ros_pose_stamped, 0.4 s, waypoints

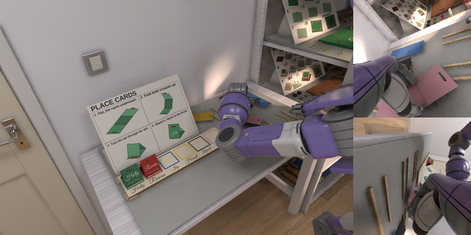R 421 -191 871, 86 6 -50, -9 99 -4, 0, tips 22 44 81, 17 48 125, 6 44 74, -10 40 66. L 561 -27 847, 1 -1 -100, -52 85 -1, 48, tips 15 -16 124, 21 -76 125, 4 -83 125, -12 -74 121. Base. Camera -77 703 1531, 71 -40 -58, -54 -84 -9
right_pose: {position: {x: 0.4213, y: -0.1913, z: 0.8707}, orientation: {x: -0.051, y: 0.865, z: 0.006, w: 0.500}}
right_gripper: {position: 0.0000}
right_thumb: {thumb_x: 0.0215, thumb_y: 0.0440, thumb_z: 0.0805}
right_index: {index_x: 0.0171, index_y: 0.0483, index_z: 0.1247}
right_middle: {middle_x: 0.0059, middle_y: 0.0438, middle_z: 0.0744}
right_ring: {ring_x: -0.0097, ring_y: 0.0398, ring_z: 0.0664}
left_pose: {position: {x: 0.5611, y: -0.0267, z: 0.8471}, orientation: {x: -0.271, y: 0.962, z: -0.006, w: 0.002}}
left_gripper: {position: 0.0479}
left_thumb: {thumb_x: 0.0153, thumb_y: -0.0163, thumb_z: 0.1241}
left_index: {index_x: 0.0212, index_y: -0.0756, index_z: 0.1246}
left_middle: {middle_x: 0.0041, middle_y: -0.0827, middle_z: 0.1254}
left_ring: {ring_x: -0.0124, ring_y: -0.0745, ring_z: 0.1214}
base: {forward: 0.0000, left: 0.0000, turn_left: 0.000}

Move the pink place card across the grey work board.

right_pose: {position: {x: 0.4208, y: -0.1910, z: 0.8710}, orientation: {x: -0.054, y: 0.862, z: 0.009, w: 0.503}}
right_thumb: {thumb_x: 0.0215, thumb_y: 0.0441, thumb_z: 0.0806}
right_index: {index_x: 0.0170, index_y: 0.0464, index_z: 0.1235}
right_middle: {middle_x: 0.0059, middle_y: 0.0437, middle_z: 0.0750}
left_pose: {position: {x: 0.5563, y: -0.0257, z: 0.8480}, orientation: {x: -0.223, y: 0.975, z: -0.007, w: 0.002}}
left_gripper: {position: 0.0335}
left_thumb: {thumb_x: 0.0151, thumb_y: -0.0213, thumb_z: 0.1235}
left_index: {index_x: 0.0212, index_y: -0.0754, index_z: 0.1246}
left_middle: {middle_x: 0.0042, middle_y: -0.0780, middle_z: 0.1244}
left_ring: {ring_x: -0.0125, ring_y: -0.0743, ring_z: 0.1214}
base: {forward: -0.0005, left: -0.0003, turn_left: 0.000}
